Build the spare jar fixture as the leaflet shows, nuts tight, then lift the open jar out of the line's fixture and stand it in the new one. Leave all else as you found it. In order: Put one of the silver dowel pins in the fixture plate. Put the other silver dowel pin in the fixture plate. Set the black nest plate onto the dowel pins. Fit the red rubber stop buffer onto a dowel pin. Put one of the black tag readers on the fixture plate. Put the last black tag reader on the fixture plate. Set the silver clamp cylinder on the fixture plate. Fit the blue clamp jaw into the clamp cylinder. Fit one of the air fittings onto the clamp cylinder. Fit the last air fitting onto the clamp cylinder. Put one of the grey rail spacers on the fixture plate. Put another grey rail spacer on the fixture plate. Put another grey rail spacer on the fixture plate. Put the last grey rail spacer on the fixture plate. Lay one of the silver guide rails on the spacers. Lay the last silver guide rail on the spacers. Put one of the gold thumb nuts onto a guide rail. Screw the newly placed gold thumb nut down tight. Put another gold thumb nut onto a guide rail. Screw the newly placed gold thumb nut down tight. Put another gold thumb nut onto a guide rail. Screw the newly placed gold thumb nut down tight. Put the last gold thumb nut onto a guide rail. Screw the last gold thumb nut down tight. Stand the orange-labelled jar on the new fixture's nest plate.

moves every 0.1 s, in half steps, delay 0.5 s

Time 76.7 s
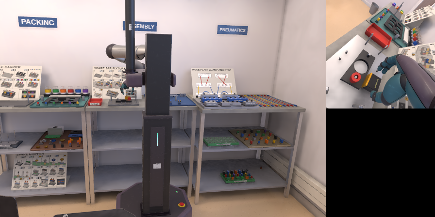C515 R431599748499600498401499485055t515512624i523582626m507582625r490541562l479540557e415516688

R583498551500584498500l501499501e515488519
R583500553502586498500e512490514
R583502553502586498500e512496514
R583506551502586498500e510496512
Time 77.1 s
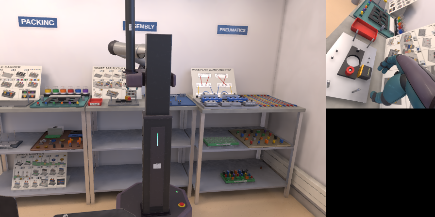C515 R443593755499600498402499517055t516512624i524582626m507582625r490541565l478540559e418512693

R583514551502586498500e507502509
R581522549502586498500e507508509
R574536544502584498500e501516504
R563550538502580498500e496524499
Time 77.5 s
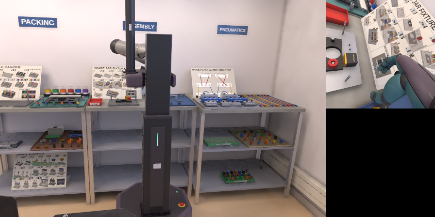C515 R456593764499600498420500560055t516512624i524582626m507582625r490541566l479539560e421510696

R542554527502562498500
R526548514502542498500
R513532506
R506516501
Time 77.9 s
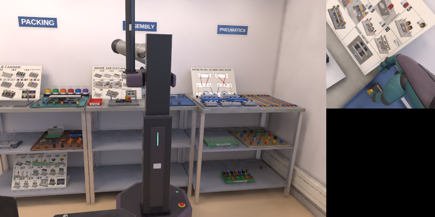C515 R468596772499600499456500590055t516512624i524582626m507582625r490541566l479539560e422510698

hold
hold
hold
hold
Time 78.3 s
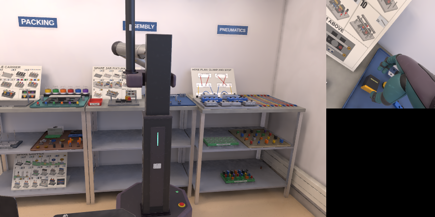C515 R474604776499600500483500598055t516512624i524582626m507582625r490541566l479539560e422514698

R502506498
R502514498500498500500
R502530498498496500500
R502540498
R502540498500496500500
R502532498
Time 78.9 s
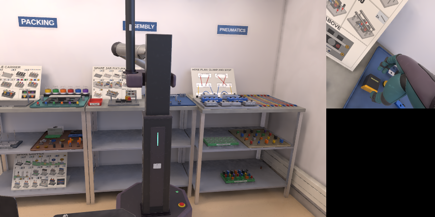C515 R474605776500600500484500599055t516512624i524582626m507582625r490541566l479539560e422515698

R502520498
hold
hold
Rt499505500i500495500m500495500
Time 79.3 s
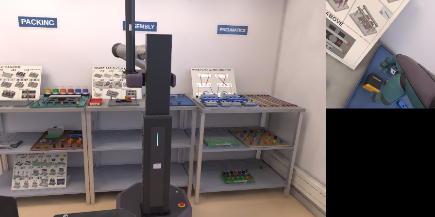C515 R474610776500600499482501598055t516512624i524582626m507582625r490541566l479539560e423519699

R502500498
Rt500505500i500495500m500495500
Rt500504500i500494500m500495500
Rt500504500m500495500
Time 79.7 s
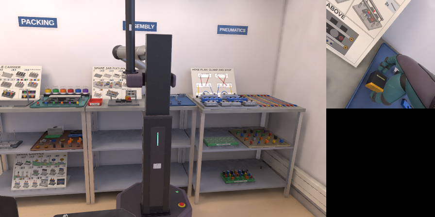C515 R474613776500600500481500598055t516512624i524582626m507582625r490541566l479539560e423520700

Ri500494500m500495500
Rt500504500i500494500m500495500
Rt500499500i500499500m500499500
Rt501507499i500497499m499497499r500500499l500500499
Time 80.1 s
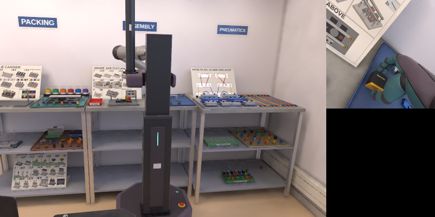C515 R474613776500600500481500598045t515517624i524577626m507577625r490541566l479539560e423521700

Rt501515497i499493498m499494498r500500497l500500497
Rt502521496i499490498m499491497
Rr500500497l501500497
R502500498t501520496i499489498m500490497r500500497l501501497
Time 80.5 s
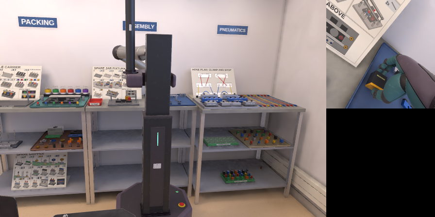C515 R474613776500600500481500598037t515519624i524571626m507572626r490541566l479539560e423521700

Rt501520495
Rr500500497l500500498
R502498498i499489497l500500498
Rr499501497l500500498
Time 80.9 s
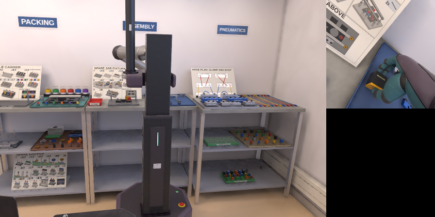C515 R474613776500600500481500598035t515521624i524571625m506571625r490541563l479539557e423521700

hold
Rr500501498l500501499
hold
hold
R502486498r499501499l500501499
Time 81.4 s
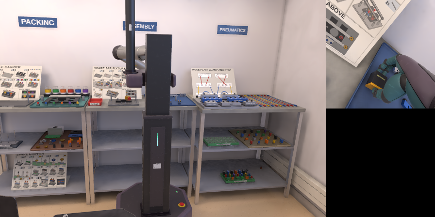C515 R474613776500600500481500598034t515521624i524571626m506571625r491541559l479539553e423521700

R502468498e493486495
R498434498
R491406495
R465386480500502500500
R433386461e453410422
R398412442e442422394
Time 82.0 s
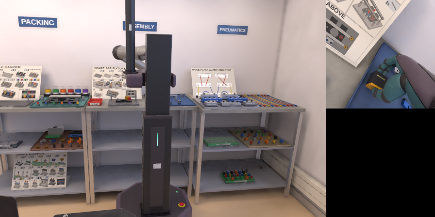C515 R474613776500600500481500598034t515521624i524570625m506571625r490542557l478541552e423520699

R372444428e437440373
R358472421500502500500e440454363
R351488418e449460359
R349494416e461460360
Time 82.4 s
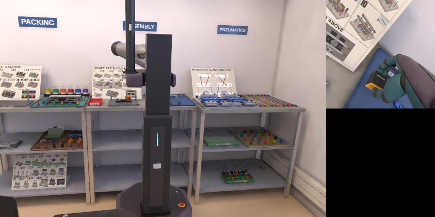C515 R471599775500600500482500598034t515521624i524570625m506571625r490542556l478541551e419508693

R349498416500502500500e474460366
R351508416e484464378
R360524424500502500500e490478397
R392554441e488514433
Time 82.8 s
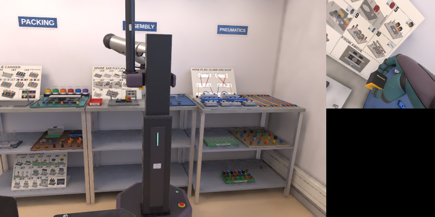C515 R451590764500600500483500598034t515521624i524570625m506571625r490542556l478541551e409499672

R431580461e483554465
R467582479e482568483
R489568490e486564496
R499540496e492540499
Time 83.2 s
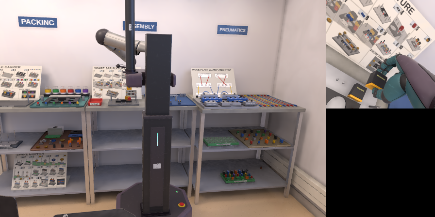C515 R426590751500600500484500599034t515521624i524570625m506571625r490542556l478541551e405494652

Re496522499
R502506498
hold
hold
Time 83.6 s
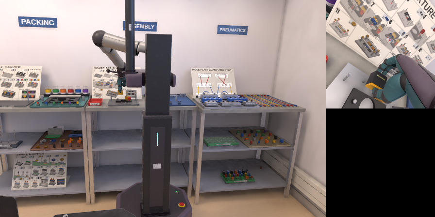C515 R415601745500600500484500599034t515521624i524570625m506571625r490542556l478541551e403502648

hold
hold
R501502496500502500500
R501506496498504500500
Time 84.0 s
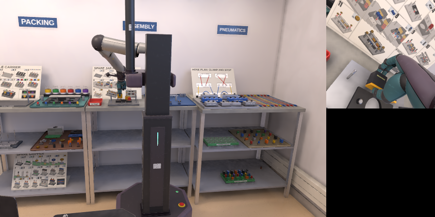C515 R415605745500600500484500599034t515521624i524570625m506571625r490542556l478541551e402505647

R501510496
R502510498
R502510498
R502510498
R502510498
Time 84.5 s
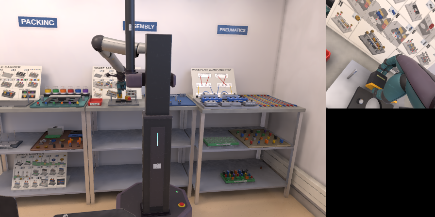C515 R414606745500600500485500599034t515521624i524570625m506571625r490542556l478541551e402505648

R502510498
R502510498t503520495r500501499
R502510498
R502508498
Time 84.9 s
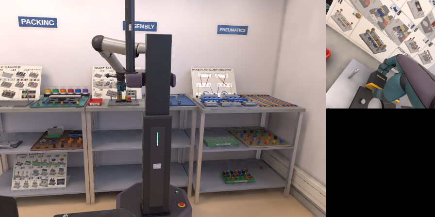C515 R414608745500600499486501599034t515521624i524570625m506571625r490542556l478541551e402506648

hold
R502500498
hold
hold
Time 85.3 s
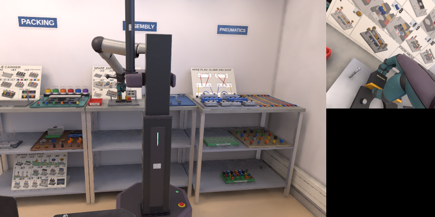C515 R414610745501600499486501599034t515521624i524570625m506571625r490543556l478541551e402508648

Rt501511498i499495499m500495499
Rt499500500i500499500m500499500
Rt500498500i500502500m500502500
R502498498t500496500i500504500m500504500
Rt500493500i500509500m500509500r500499502l500499502
Rr501497503l501497503
Rt500497500i500504500m500504500r500499505l501498505
Rr500499503
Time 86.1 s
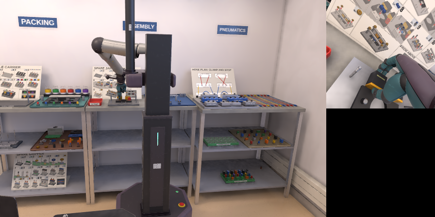C515 R414610745500600499486501599037t515519624i524571626m506571625r490543556l478541551e402508648

Rt500501500r500500502l500500502
R502496498r500500502l500500502
R502490498r500500502
R502478498r500500502
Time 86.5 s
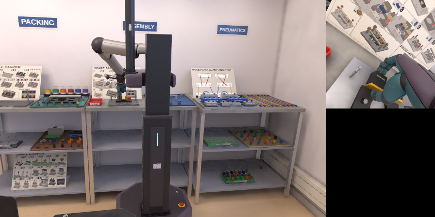C515 R414610745500600499486501599052t515513624i524580626m506580625r490541558l479539553e402508648

R504454501t500497500i500504500m500504500r500500502l501500502
R510420504r500500502
R538408516500508500500i500503500m500503500r500500502
R582416535500518500500l500500501
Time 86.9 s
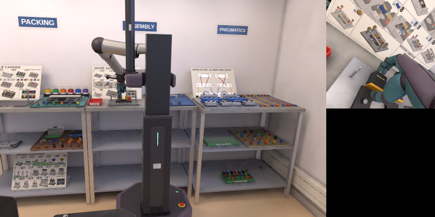C515 R414610745500600499486501599051t515513624i524580626m506580625r490541562l478539557e402508648

R621442553500532498500r500499501
R645468567500542500500
R655484572500548500500e525492599
R661494573500550500500
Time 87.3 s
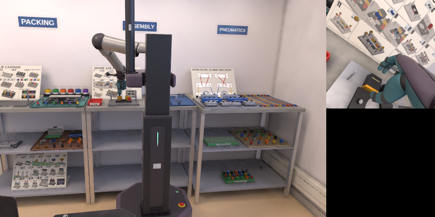C515 R416600745500600499486501599057t515511624i524583626m506583625r490541565l479539559e404499649

R663496574500550498500
R663498574502552498500
R662498576502552500500e547516613
R662498576502552500500e550530609
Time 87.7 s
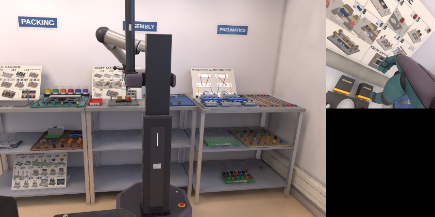C515 R436593755500600499506501600058t515511624i524583626m506583625r490540566l479539560e408492661

R665498574500552500500e551546605
R665498574500552498500e551560599
R663498574500552498500e554574595
R663498574502552498500e561582592
